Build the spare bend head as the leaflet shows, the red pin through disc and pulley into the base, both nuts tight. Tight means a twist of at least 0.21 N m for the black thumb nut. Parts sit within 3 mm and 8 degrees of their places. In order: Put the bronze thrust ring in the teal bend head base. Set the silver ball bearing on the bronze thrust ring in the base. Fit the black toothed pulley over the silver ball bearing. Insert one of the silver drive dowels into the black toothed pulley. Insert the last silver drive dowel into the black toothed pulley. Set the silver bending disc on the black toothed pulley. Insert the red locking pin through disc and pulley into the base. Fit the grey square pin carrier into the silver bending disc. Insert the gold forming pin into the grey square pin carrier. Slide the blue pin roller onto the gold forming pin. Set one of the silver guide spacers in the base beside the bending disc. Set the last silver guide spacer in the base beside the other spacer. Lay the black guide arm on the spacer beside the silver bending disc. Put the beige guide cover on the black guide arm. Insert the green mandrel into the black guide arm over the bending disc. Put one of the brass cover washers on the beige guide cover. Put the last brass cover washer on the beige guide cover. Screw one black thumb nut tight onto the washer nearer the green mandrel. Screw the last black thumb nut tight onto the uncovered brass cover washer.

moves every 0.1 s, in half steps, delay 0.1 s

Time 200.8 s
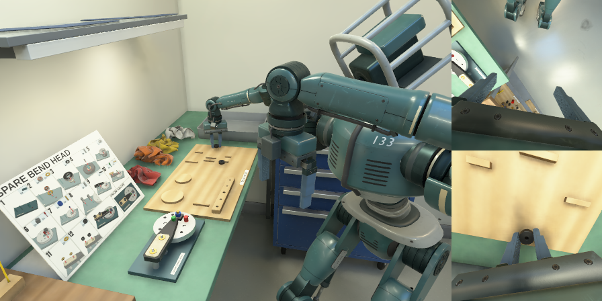C526 R484663598500600500401500485025e543588557 L522589376501600500551499414110e583546335

R488454435500492500500
R483476406500490500500
R480488392500488500500
R479488390499488499500
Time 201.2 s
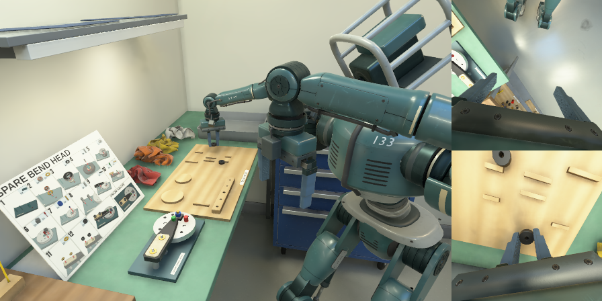C526 R481655583500600501402500479025e549584558 L522589376501600500551499414110e583546335

R479488390497488500500e500498500
R479490390497488500500e493502498
R479490390499488501500e487506498
R479490390500486500500
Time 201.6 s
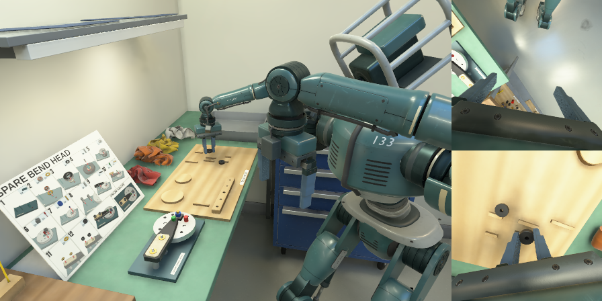C526 R476653561500600500404500471025e550582558 L522589376501600500551499414110e583546335

R479488390500486500500
R479490390499488499500
R478488392499488499500
R478488392499488499500
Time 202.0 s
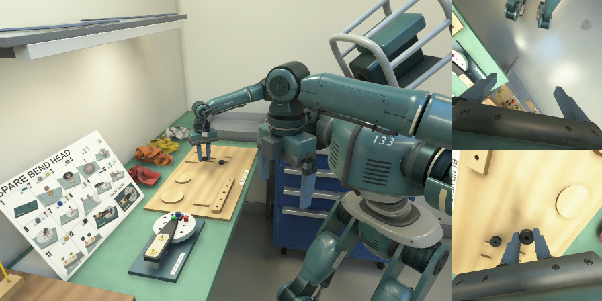C526 R471651538500600500408500462025e544583557 L522589376501600500551499414110e583546335

R479490390500488500500
R480490392499488501500
R480490392499488501500
R478488392500488500500
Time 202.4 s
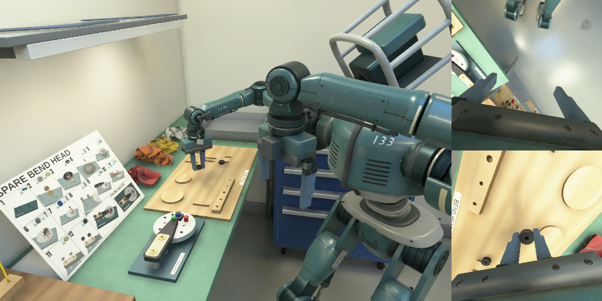C526 R466649515500600500411500454025e533587553 L522589376501600500551499414110e583546335

R478488392500486500500
R478488392500486500500
R479490393499488501500
R479490393500488500500
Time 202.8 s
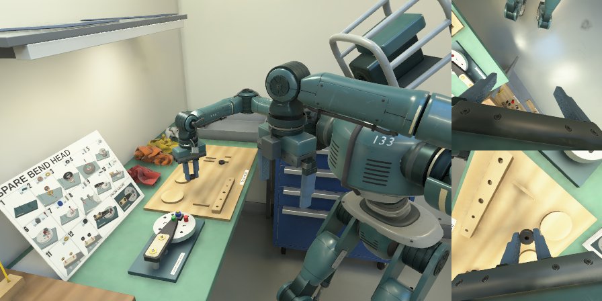C526 R461646492500600500416500446025e518592544 L522589376501600500551499414110e583546335

R479490393500488500500
R479488390500488500500e436512426
R478488392499488501500
R478488392499488501500
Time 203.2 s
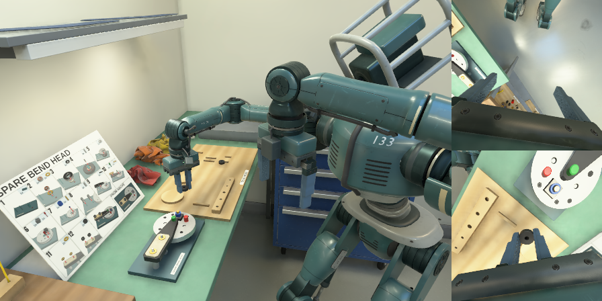C526 R456644470500600500421500439025e504596531 L522589376501600500551499414110e583546335

R479490393500488500500
R478490392500488500500
R478490392499488501500
R478488392499488501500
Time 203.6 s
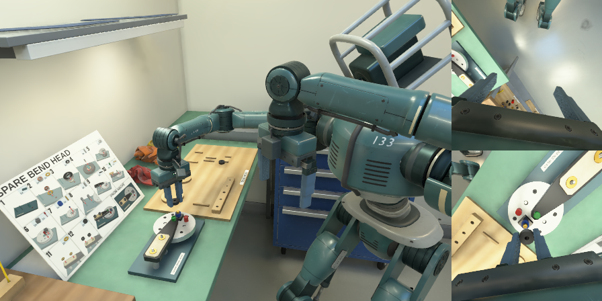C526 R452642447501600500427501432025e493597512 L522589376501600500551499414110e583546335

R478488392499488501500
R479492396500488503500
R484510419500490503500
R490526446500494500500
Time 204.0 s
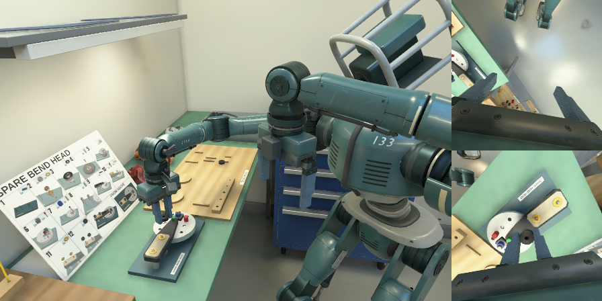C526 R447640425500600500433500426025e488596490 L522589376501600500551499414110e583546335

R494524476500496500500
R497510491
R500500500499500501500
hold
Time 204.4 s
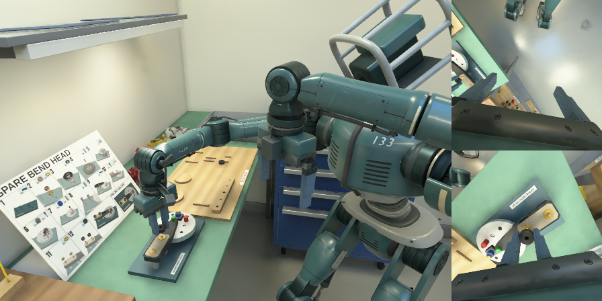C526 R446644421500600500435500424025e488597482 L522589376501600500551499414110e583546335

hold
hold
R500502500
R500506500
R500510500
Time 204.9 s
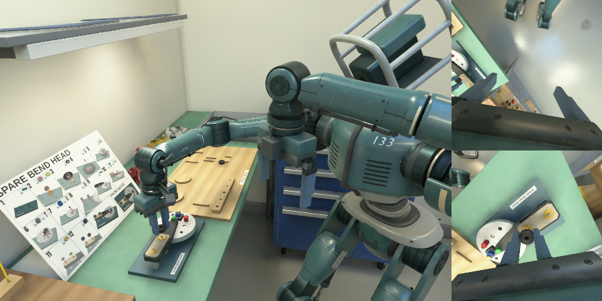C526 R446644421500600500434500425025e488598483 L522589376501600500551499414110e583546335

R500512500
R500512500
R500510500
R499508501
